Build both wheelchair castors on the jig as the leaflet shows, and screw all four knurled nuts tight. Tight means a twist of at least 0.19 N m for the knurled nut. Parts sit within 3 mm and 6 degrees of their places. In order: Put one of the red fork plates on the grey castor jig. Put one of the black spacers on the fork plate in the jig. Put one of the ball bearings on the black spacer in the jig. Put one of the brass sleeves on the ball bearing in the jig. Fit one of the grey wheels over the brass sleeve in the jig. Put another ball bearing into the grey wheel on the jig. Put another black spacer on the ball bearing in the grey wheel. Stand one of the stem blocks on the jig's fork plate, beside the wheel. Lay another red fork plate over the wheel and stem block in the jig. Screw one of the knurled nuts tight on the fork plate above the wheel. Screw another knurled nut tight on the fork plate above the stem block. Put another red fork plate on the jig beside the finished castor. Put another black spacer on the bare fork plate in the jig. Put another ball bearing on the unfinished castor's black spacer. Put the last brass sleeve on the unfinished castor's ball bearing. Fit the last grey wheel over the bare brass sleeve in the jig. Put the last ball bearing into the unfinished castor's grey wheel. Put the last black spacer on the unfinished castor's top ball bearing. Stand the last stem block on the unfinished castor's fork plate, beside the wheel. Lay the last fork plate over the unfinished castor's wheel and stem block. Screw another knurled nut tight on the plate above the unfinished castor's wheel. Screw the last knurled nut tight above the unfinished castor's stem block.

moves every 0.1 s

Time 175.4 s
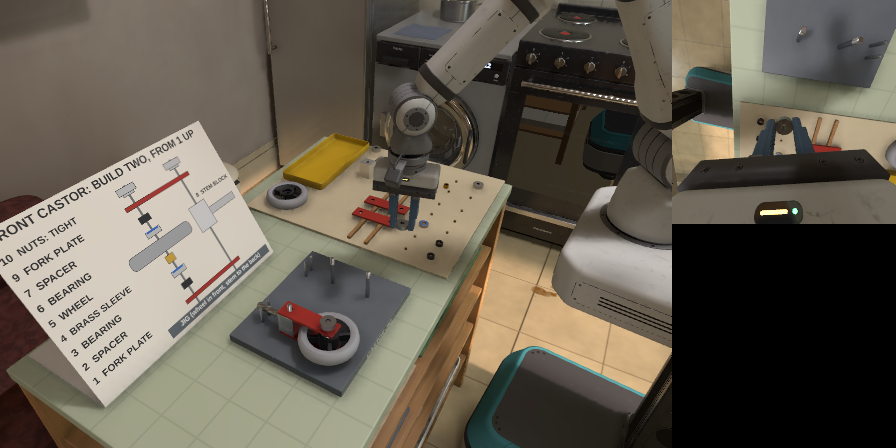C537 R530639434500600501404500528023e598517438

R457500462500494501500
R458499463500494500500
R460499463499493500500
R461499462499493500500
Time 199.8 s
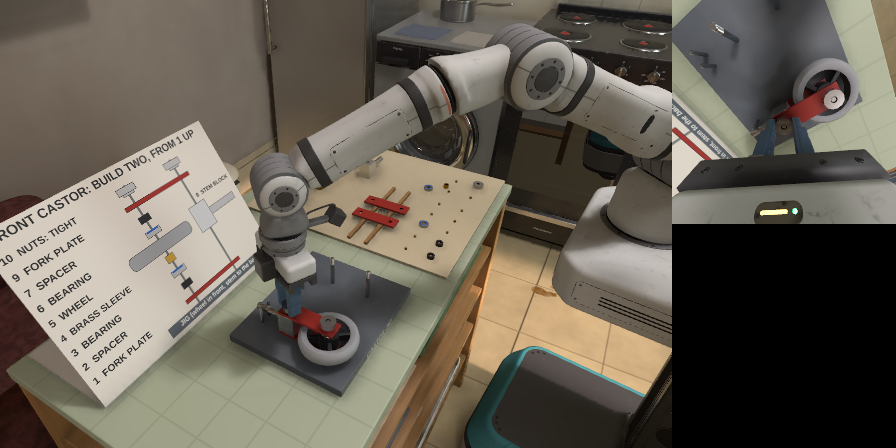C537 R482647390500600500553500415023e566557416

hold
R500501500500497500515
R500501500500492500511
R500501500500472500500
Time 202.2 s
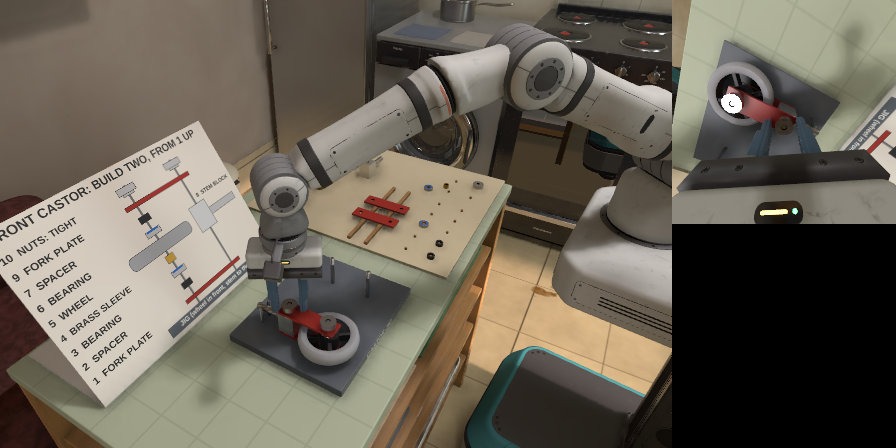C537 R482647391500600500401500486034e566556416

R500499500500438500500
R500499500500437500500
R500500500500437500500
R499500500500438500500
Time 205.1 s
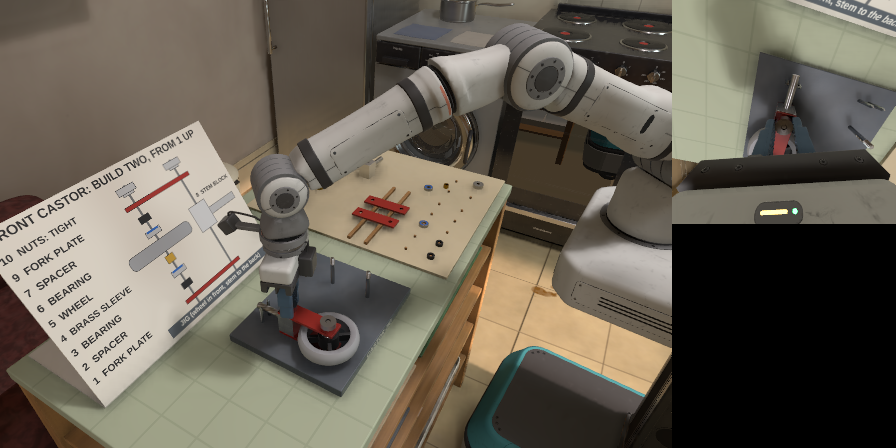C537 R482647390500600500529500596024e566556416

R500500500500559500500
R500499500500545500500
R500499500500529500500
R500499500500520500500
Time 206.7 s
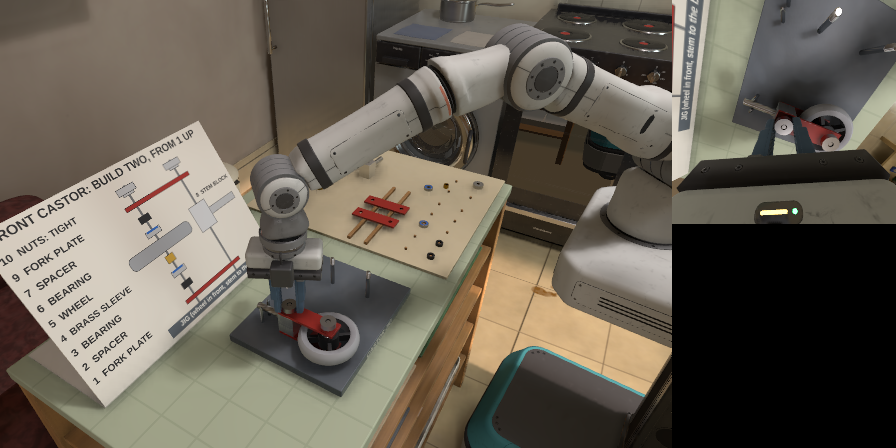C537 R482647390500600500600500492025e566556416

R500499501500518500500
R500499500500514500500
R500499500500509500500
R500499500500507500500
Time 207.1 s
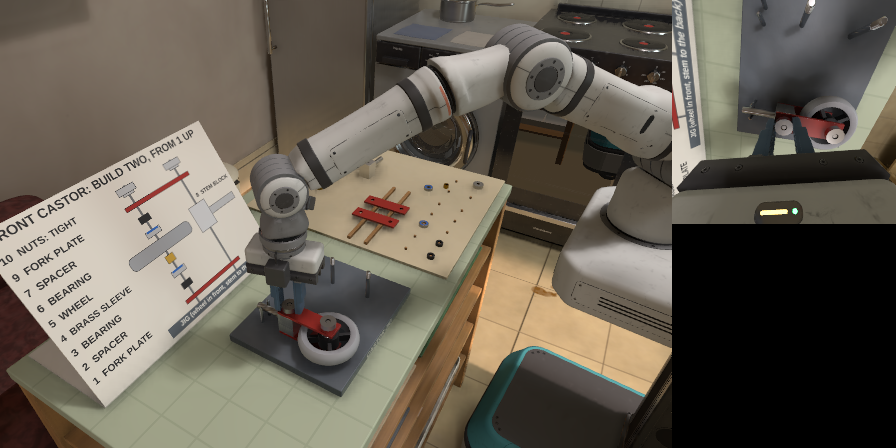C537 R482647390501600500597499474023e566557416

R500499500500506500500
R500499500500506500500
R500499500500507500500
R500499500500512500500
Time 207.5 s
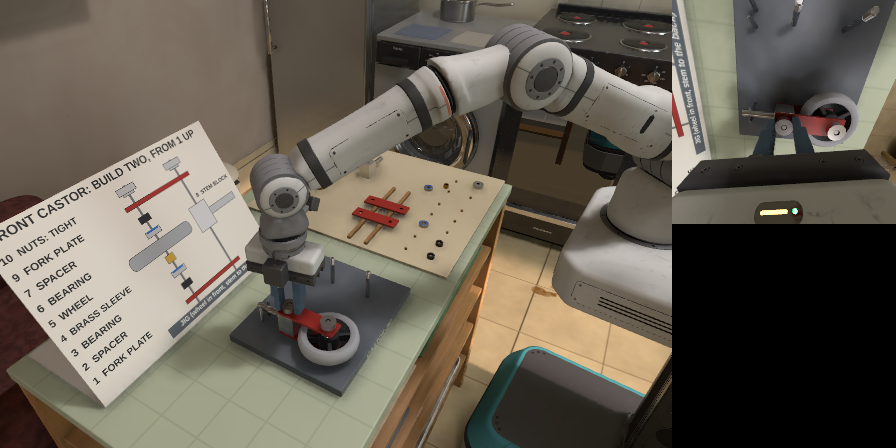C537 R482647390501600500594499465023e566557416

R500499500500516500500
R500499500500514500500
R500499500500510500500
R500500500500498500500
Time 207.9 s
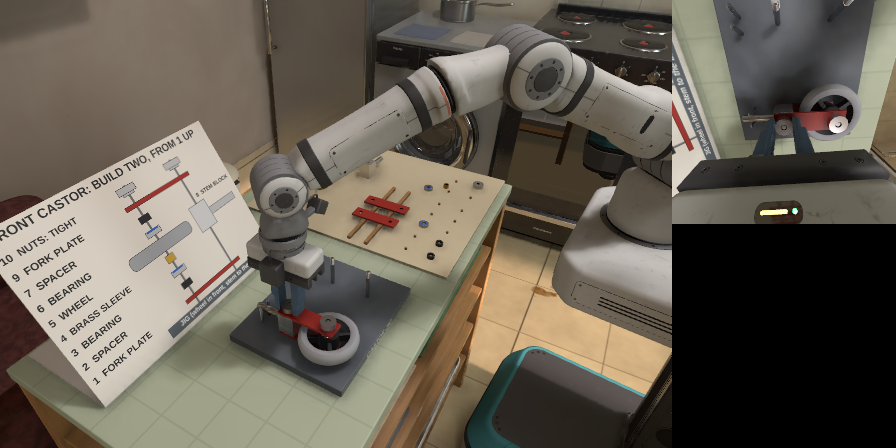C537 R482647390501600500587499451023e566557416

hold
hold
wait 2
R501500500500507500500
R501500500500515500500
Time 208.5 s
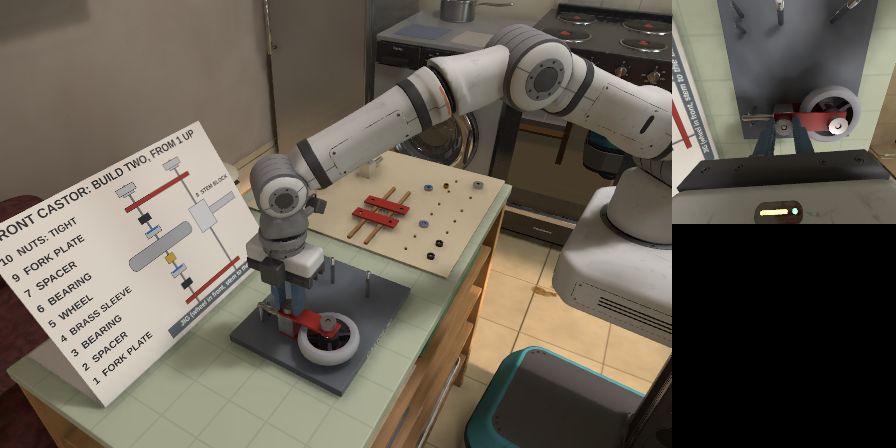C537 R482647390501600500588499453023e566557416

R501500500500520500500
R501500500500520500500
R501500500500514500500
hold
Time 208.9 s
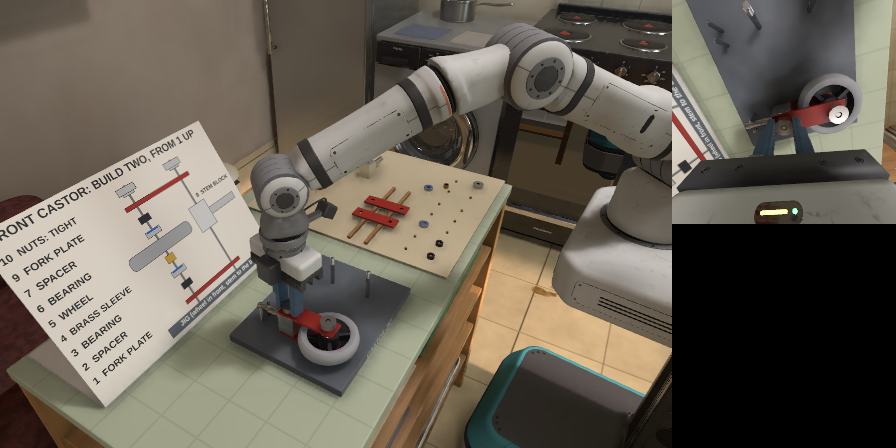C537 R482647390500600499575500434023e566556416

hold
R501500500500502500515
hold
hold
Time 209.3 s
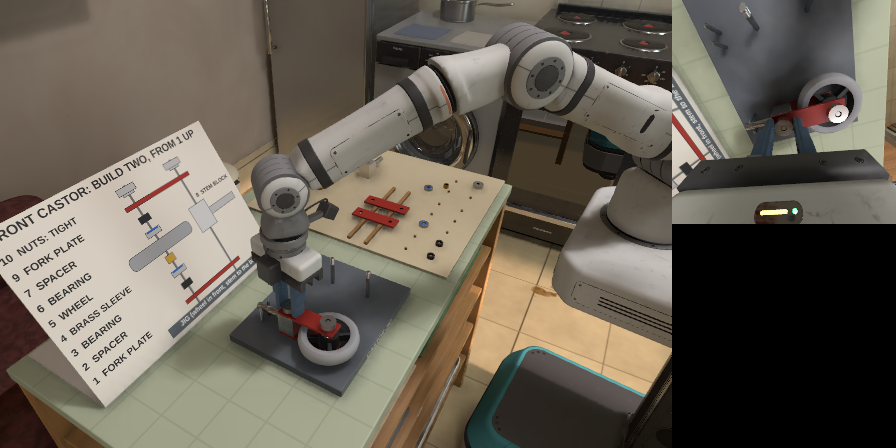C537 R482647390500600499574499433031e566556416

R499499500
R499497501500500500500
R501487503500497500500
R504477508500493500500
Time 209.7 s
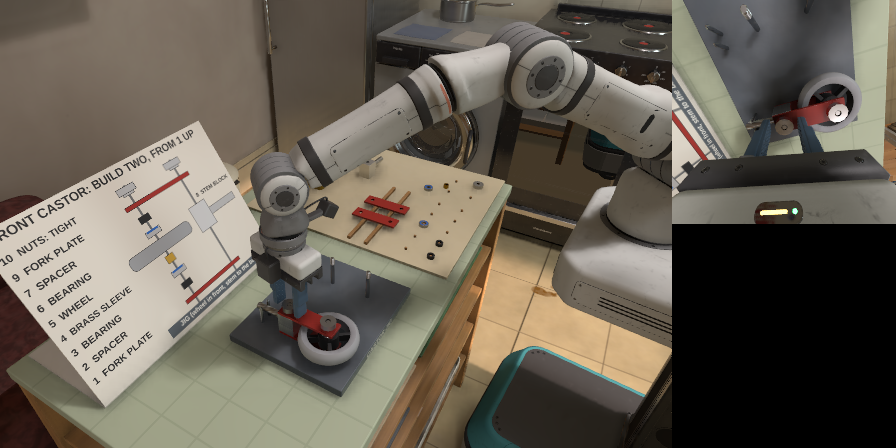C537 R482646391500600500575499433038e566555416

R512479523500483500500
R520489539500474500500
R525496549500468500500
R526496550500466500500
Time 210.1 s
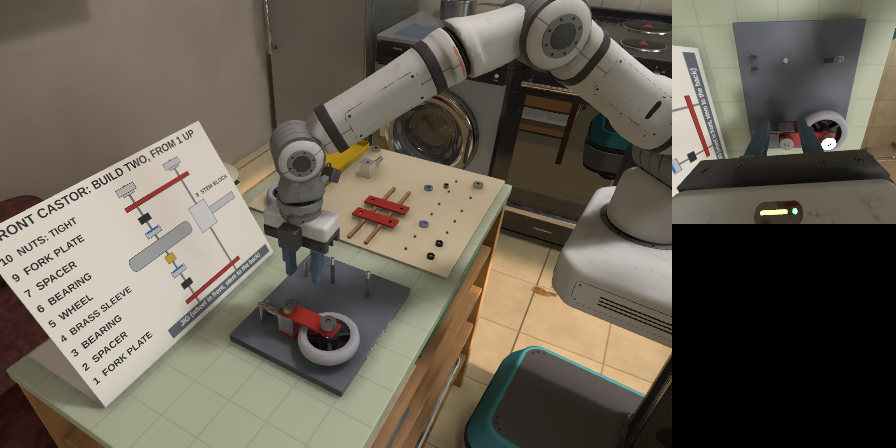C537 R489640404500600499592500460038e572543424

R525497549500465500500
R525498548501465500500
R526499551501465500500
R527499553501465499506
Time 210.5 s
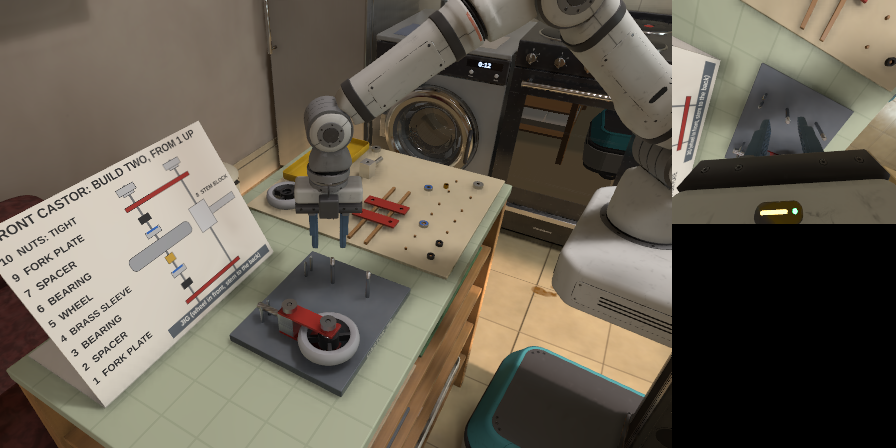C537 R499639425500600500600500509038e579533434

R525503552500465499500
R523508549500465499500
R522512548500465500500
R522512548501465500500
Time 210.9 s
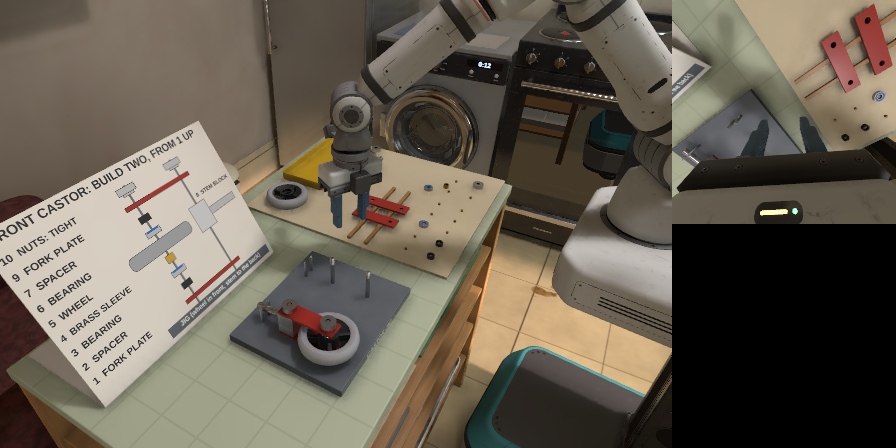C537 R509642445500600500584500555044e584528444

R523512548501465500500
R524512547501467500500
R522512544500477500500
R519511538500488500500
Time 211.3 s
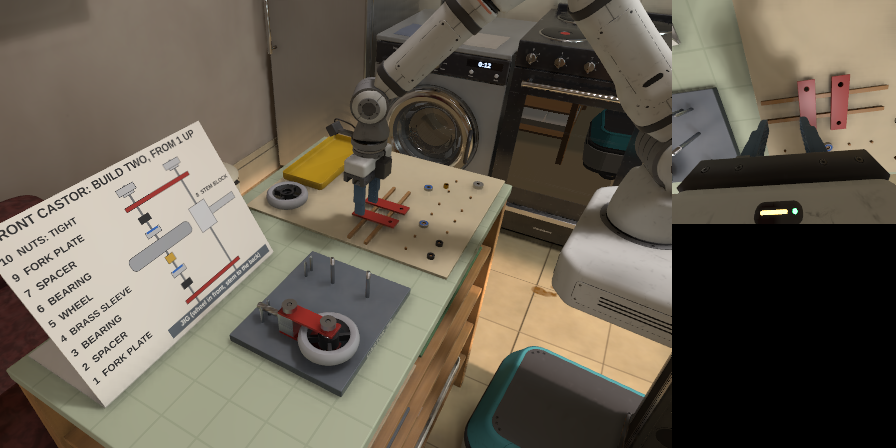C537 R518647465500600500553500585044e586526453

R514510527
R510508516
R505504507
hold
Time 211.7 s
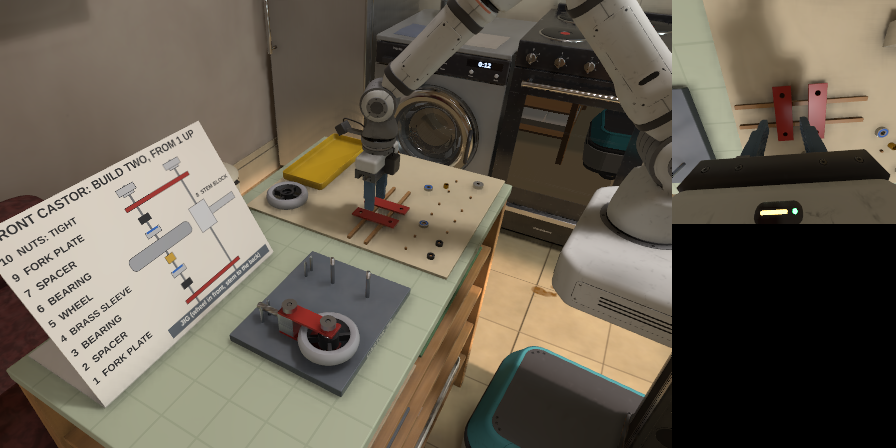C537 R522650473500600500550500587044e587526457

R500500500
hold
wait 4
R500504500
R501511499
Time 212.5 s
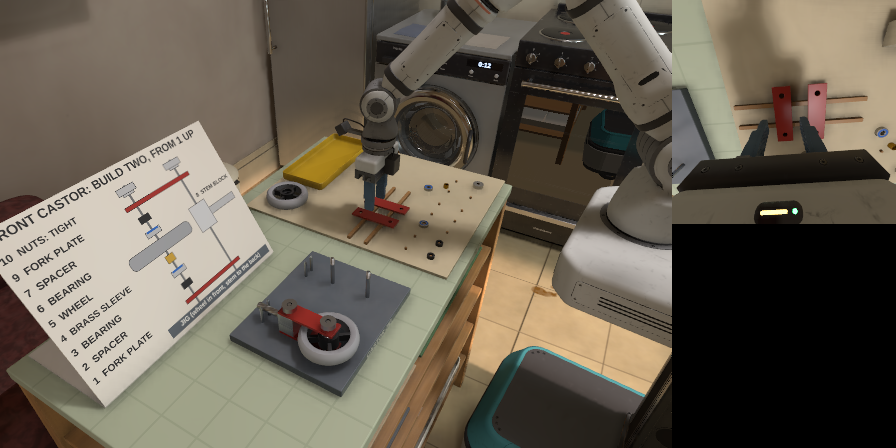C537 R522651473500600500550500587044e587527457

R501517498
R501519498500501500500
R501516499
R501513499
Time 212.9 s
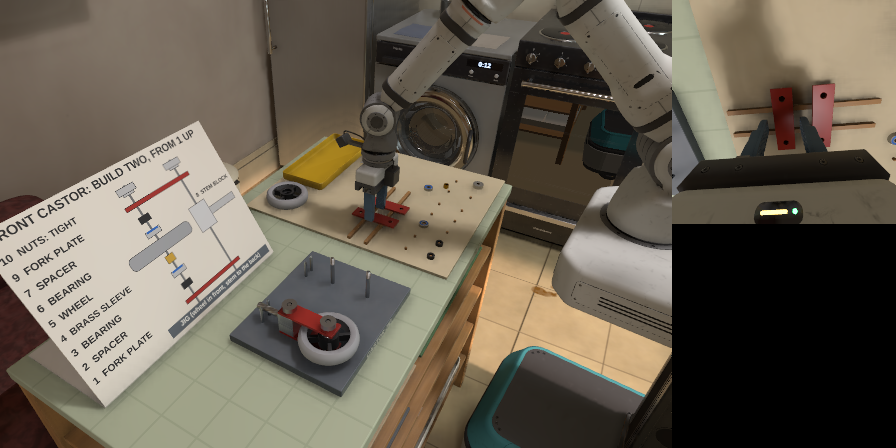C537 R522658472500600500551500586044e583530458

R501508500500500500474
R500504500
hold
hold
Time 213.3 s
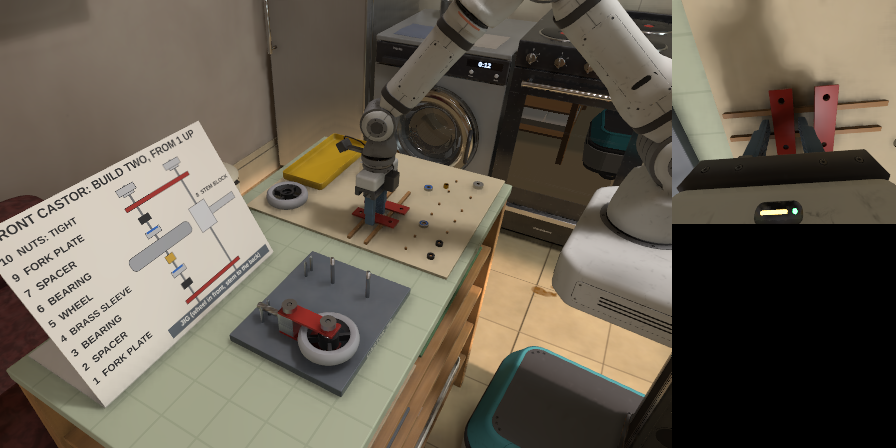C537 R522660472500600500551500586035e582531458

hold
hold
hold
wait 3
R500487500
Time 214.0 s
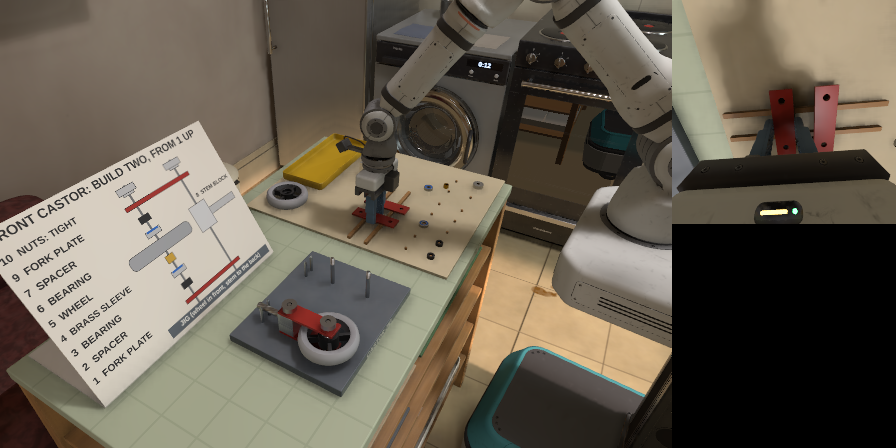C537 R522660472500600500551500586029e582531458

R500474498
R499459493
R497454485
R492460471
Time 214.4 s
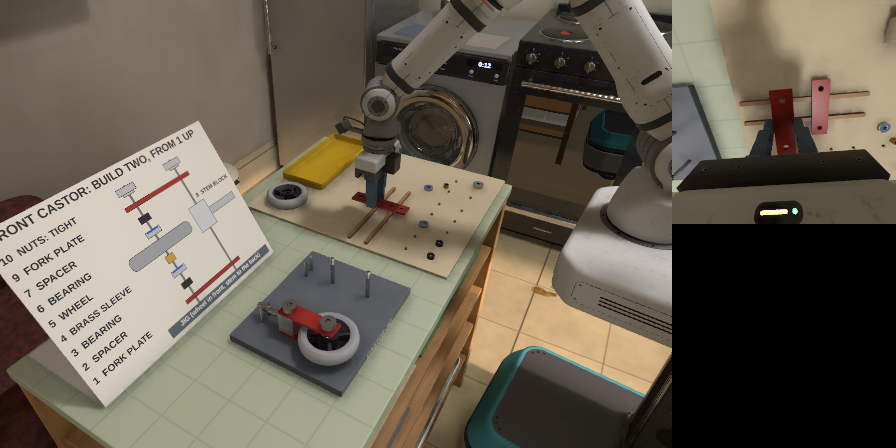C537 R522646469500600500551500586029e589524455

R489472459
R486486450
R485493447
R486499446
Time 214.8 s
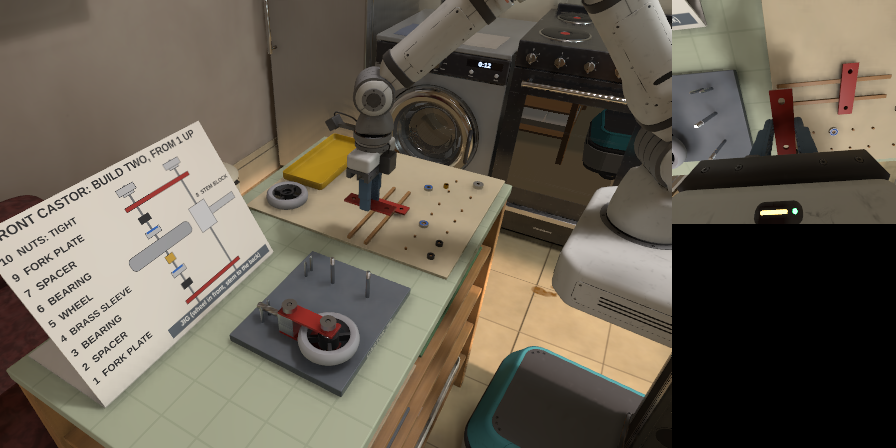C537 R517638451500600501551499586029e590522446

R486501447
R486502447
R486501447
R487503452
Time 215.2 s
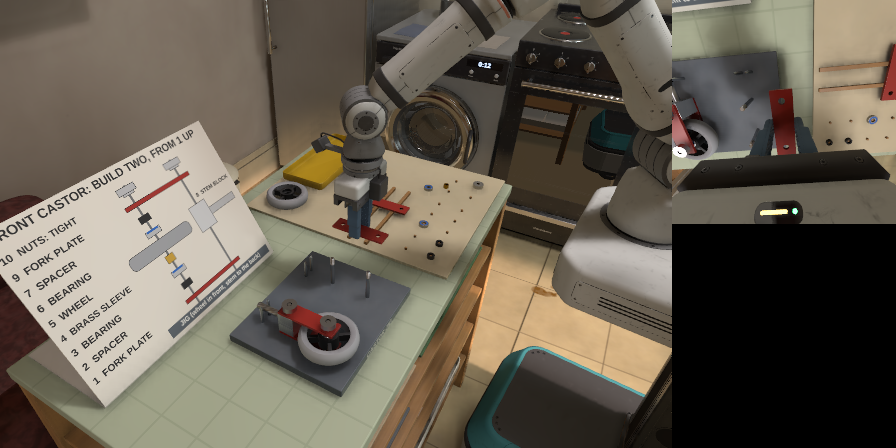C537 R511639429500600500551499586029e586525436

R490506460
R492508472
R495508482
R497504491
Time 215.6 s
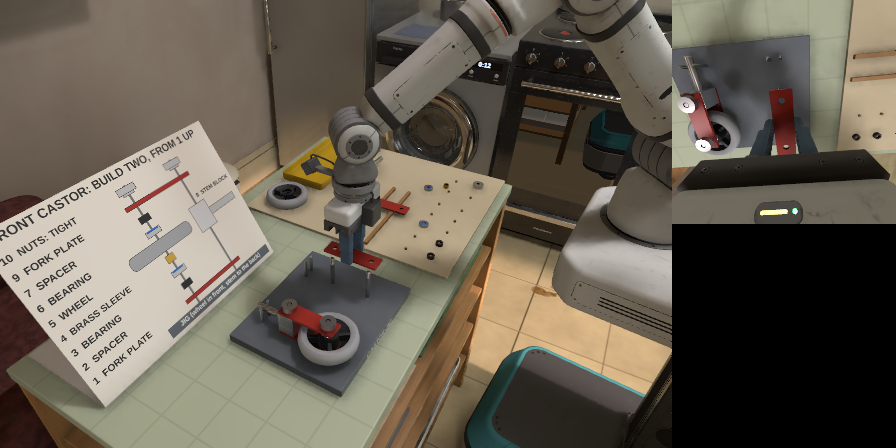C537 R508641416500600500551500586029e583529429

hold
hold
hold
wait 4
R500501500
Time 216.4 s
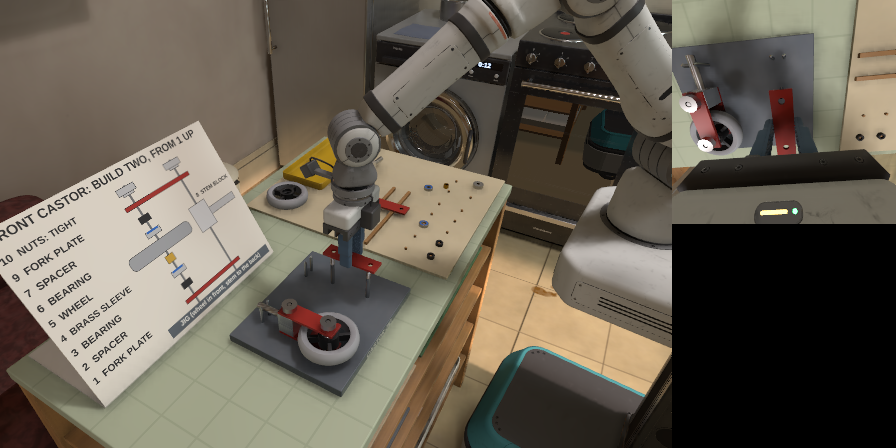C537 R508642415500600500551500586029e583529429

R499503500
R498504500
R499504500
R500504500
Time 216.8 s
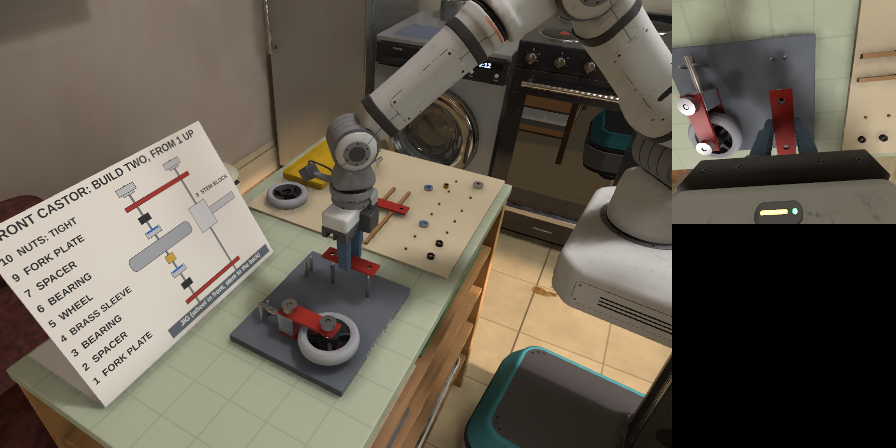C537 R507644415500600500551500586029e582530429

R500505500
R500506500
R500505500
R500504500
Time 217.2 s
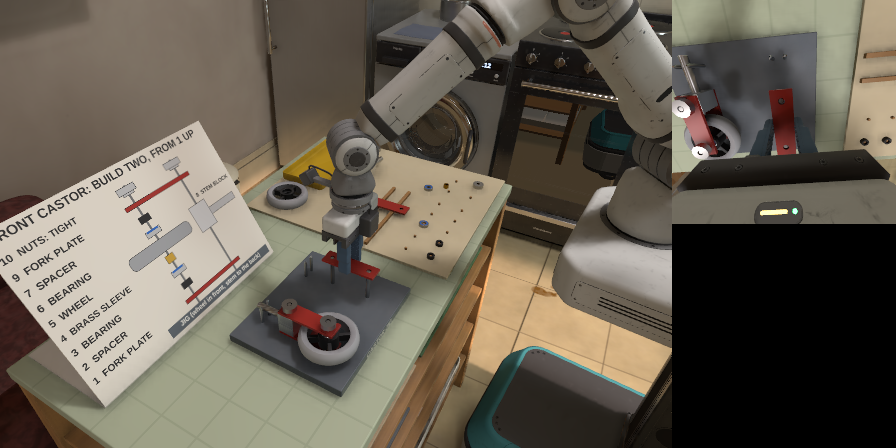C537 R507646415500600500551500586029e581531429

hold
hold
hold
R501500500
R500507500
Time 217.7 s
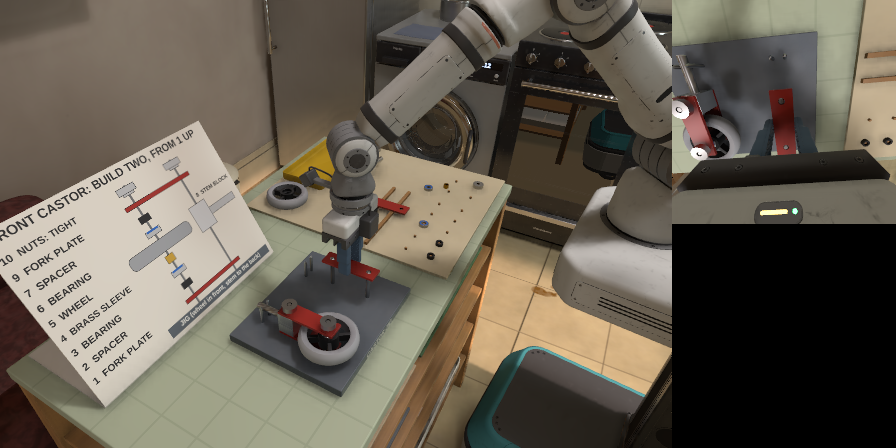C537 R507646415500600500551500586029e581532429

R500514500
R500519500
R500519500
R501520500
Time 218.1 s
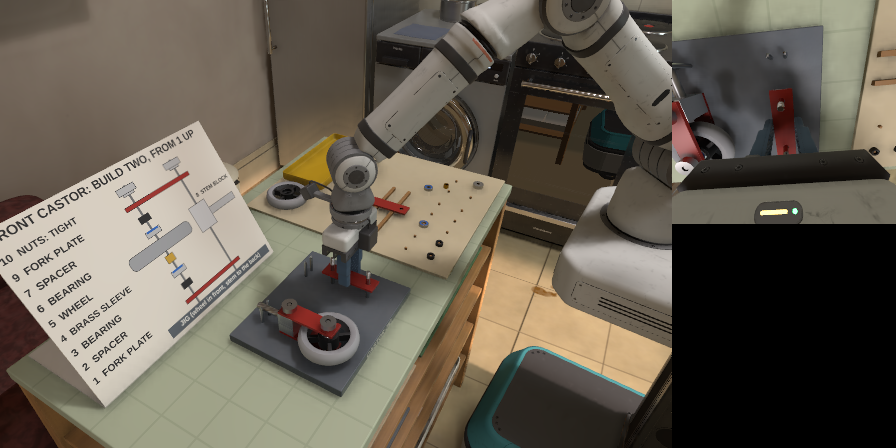C537 R507654415500600500551500586029e578535428

R501520500
R500516500
R500511500
R500506500
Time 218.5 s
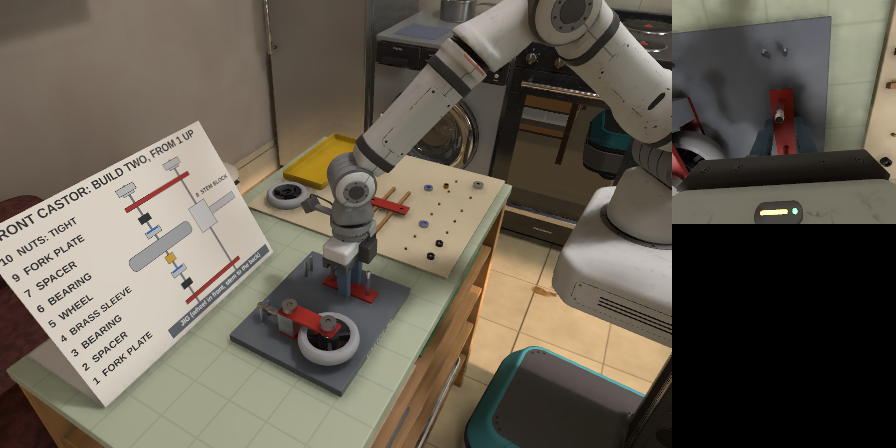C537 R507660415500600500551500586029e575538428

hold
hold
R500500500
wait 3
R500500500500500500514
R500500500500500500513
hold
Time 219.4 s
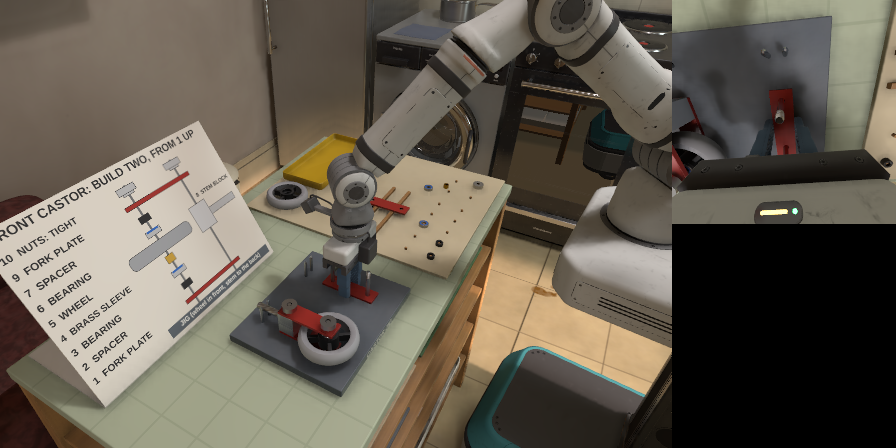C537 R507660415500600500551500586030e575538428

hold
hold
hold
R500495500
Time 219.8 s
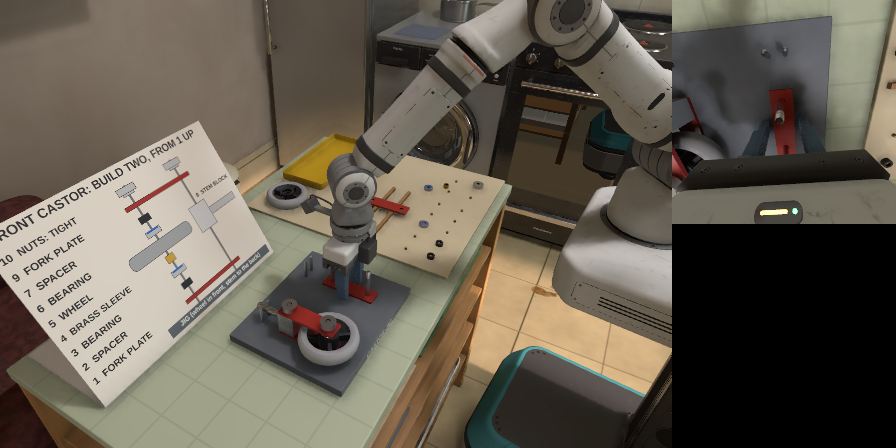C537 R507660415500600500551500586042e575538428

R501483499
R501469498
R502458498
R506458502500502500500
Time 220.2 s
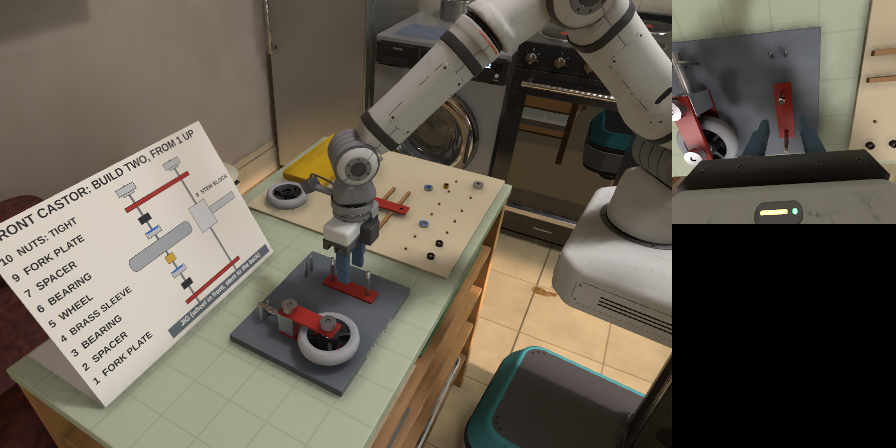C537 R508647415500600500551500586042e580533428

R516467510500507499500
R528480519500511499500
R538492526500513500500
R542501530500514500488
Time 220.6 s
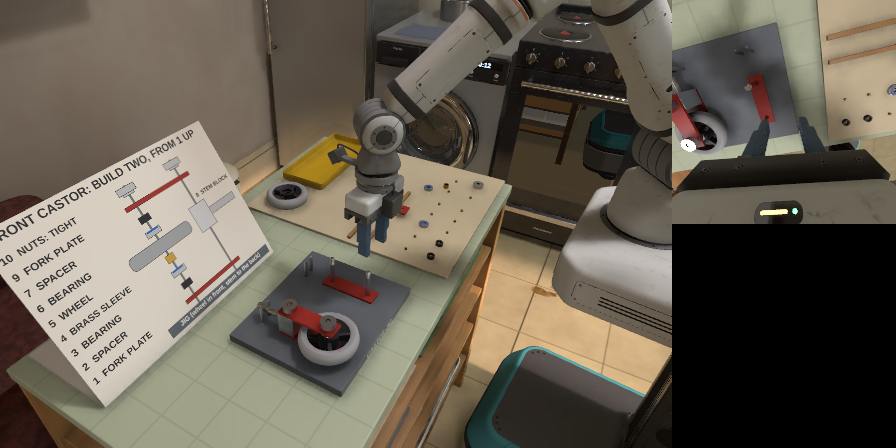C537 R520640423500600500563500577042e590523432

R542506531500515500500
R540509531501515499500
R541509531501515499500
R541510531500515500500
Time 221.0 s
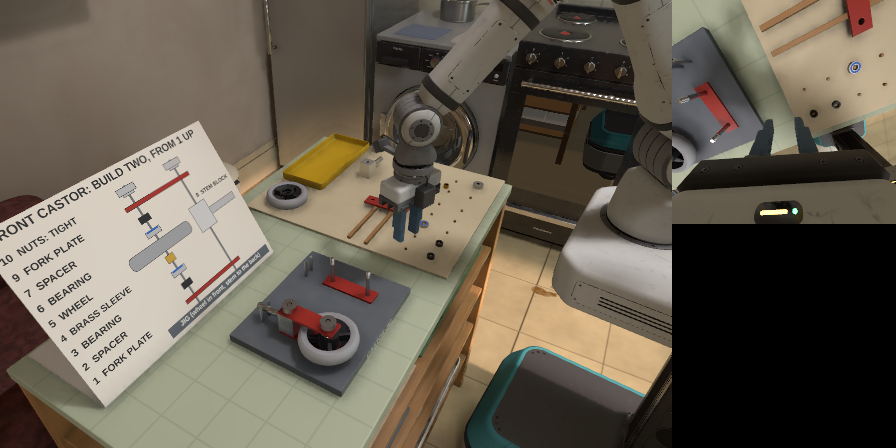C537 R536644436500600500578500562030e598517438

R540512532500516500500
R537514531500513499500
R532514527500508499500
R527512521
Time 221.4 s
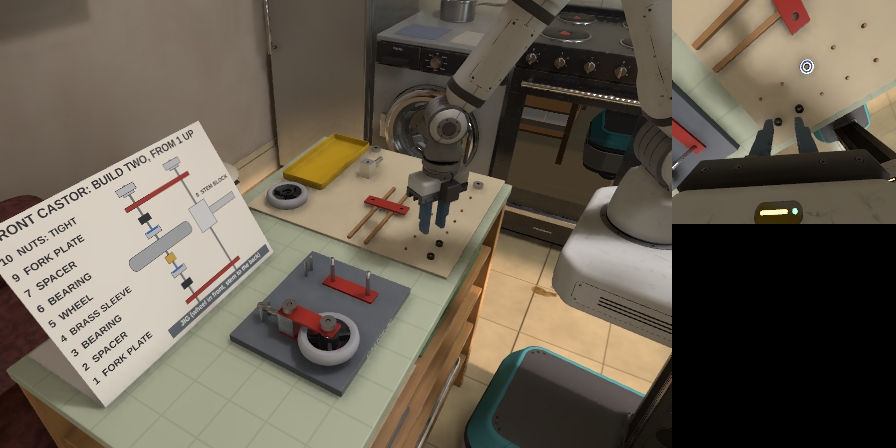C537 R551649448501600499587500549030e603514444

R519508514
R512505508
R505502503501500500500
hold
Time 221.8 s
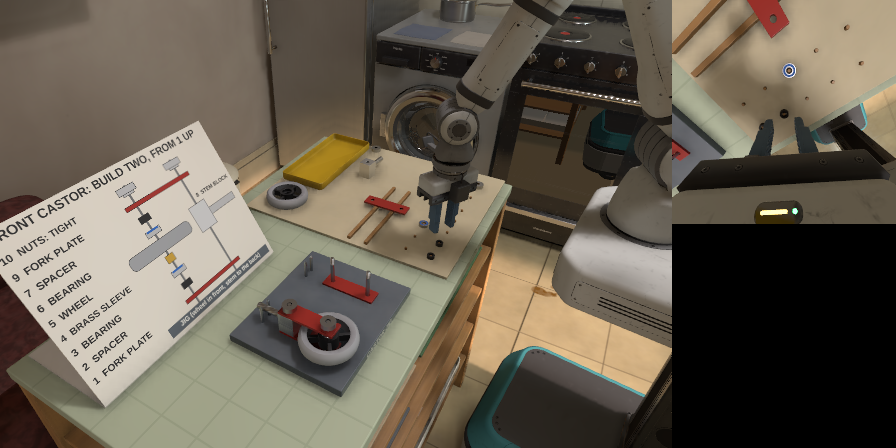C537 R555651451500600500587500549030e604513446

hold
hold
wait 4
R500503500
R501511500
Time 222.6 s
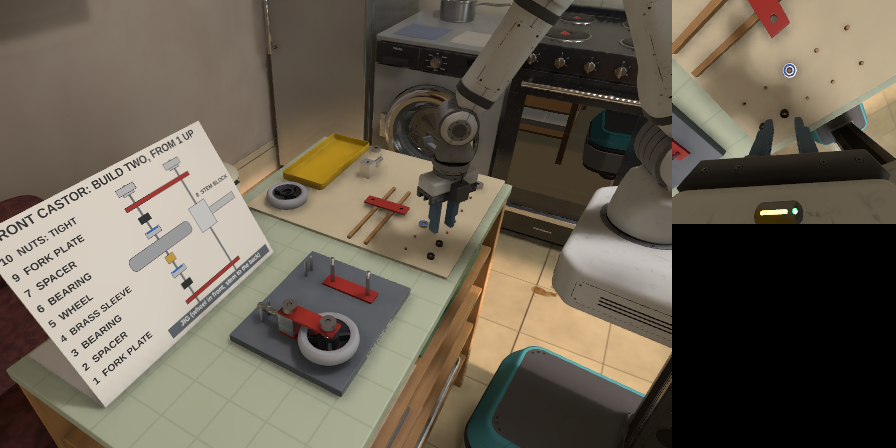C537 R555651451501600500587499549030e603513446

R501518500
R501520500
R500519500
R501515500
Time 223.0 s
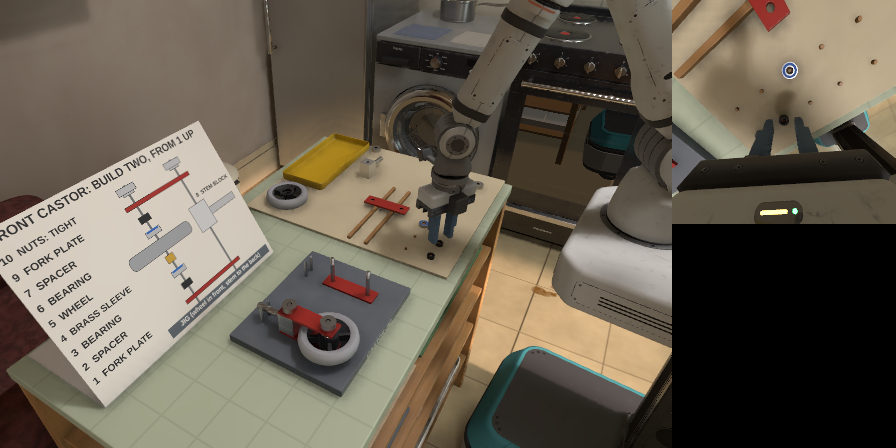C537 R555659451501600500587499549030e597517447

R500511500500500500477
hold
hold
hold
